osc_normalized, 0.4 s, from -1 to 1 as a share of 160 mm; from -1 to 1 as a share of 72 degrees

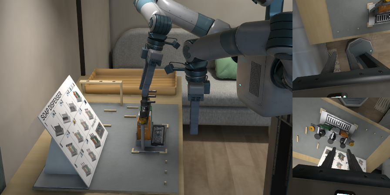R 514 -131 1092, 25 -3 -97, 10 99 0, 43. L 439 200 1068, 0 -1 -100, -35 -94 1, 40. Base. Camera 932 1351 1661, -26 -89 -37, -96 28 -1

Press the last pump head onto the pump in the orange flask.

[0.025, -0.330, 0.411, 0.021, 0.141, 0.004, 0.25, -0.001, 0.000, 0.000, 0.000, 0.000, 0.000, 0.38, 0.000, 0.000, 0.000]
